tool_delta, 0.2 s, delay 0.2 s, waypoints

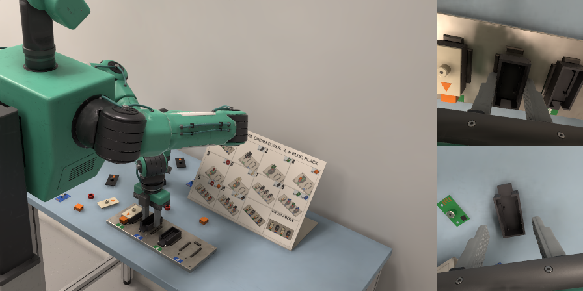R -135 1069 1658, -1 100 1, -47 -1 88, 58. L -126 1077 1388, 0 100 0, 81 0 -59, 35. Base. Camera 1126, 4 49 87, 100 -8 0

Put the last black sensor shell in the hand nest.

R504500536501500499500 L500500514500500500466 B500500500
